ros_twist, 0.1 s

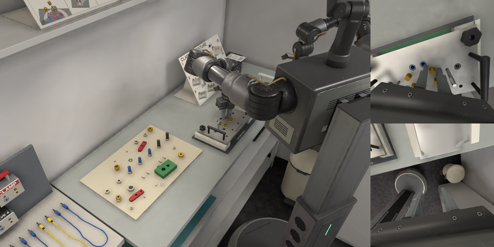R 428 -252 200, 0 0 -100, 50 -87 0, 44. L 501 99 62, 0 0 -100, 0 -100 0, 21. Base. Camera -552 832 1043, 70 -33 -63, -43 -90 0

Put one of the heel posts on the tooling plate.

right_twist: {linear: {x: 0.000, y: 0.000, z: 0.000}, angular: {x: 0.00, y: 0.00, z: 0.00}}
right_gripper: {position: 0.044}
left_twist: {linear: {x: 0.005, y: 0.008, z: 0.120}, angular: {x: 0.00, y: 0.00, z: 0.00}}
left_gripper: {position: 0.021}
cmd_vel: {linear: {x: 0.000, y: 0.000}, angular: {z: 0.00}}
